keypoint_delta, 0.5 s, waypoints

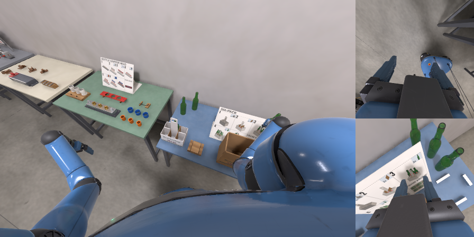R 626 702 436, 39 84 39, 71 0 -71, 44. L -599 735 262, 0 100 0, 96 0 28, 94. Base. Head -16 54. Camera 988, 0 80 59, 100 0 0

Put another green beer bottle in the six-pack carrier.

R663532442523492502514491493 L500500500 B500500500
